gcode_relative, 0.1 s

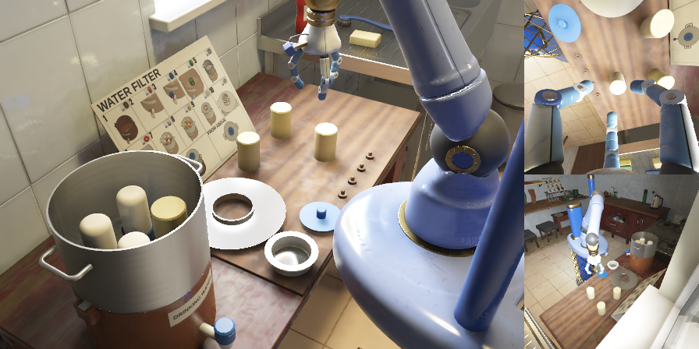R 469 -159 250, -1 0 -100, 80 -59 -1, 61, tips 0 -39 147, 33 20 147, -33 20 147. Base. Camera -148 672 805, 54 -57 -62, -73 -68 -1

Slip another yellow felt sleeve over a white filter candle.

G91 G1 X3.1 Y-15.6 Z-9.6 A0.0 B0.0 C-0.9 S61.4
